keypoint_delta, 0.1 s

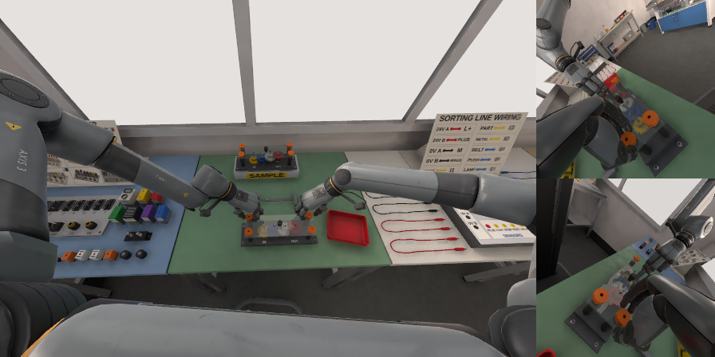R 154 602 311, 1 100 0, -99 1 -16, 33, tips 17 22 123, 26 71 125, 6 72 124, -13 40 67. L -69 602 301, 1 100 2, -100 0 9, 20, tips 17 -26 123, 25 -63 124, 6 -63 124, -13 -41 58. Base. Camera 1505, 0 78 62, 100 0 0

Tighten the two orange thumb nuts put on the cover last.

R500499500486501517511501480t500502500i500498500m500498500r500500500 L502498502519500510482501491t500489497i500503499m500502499r500500500 B500500500
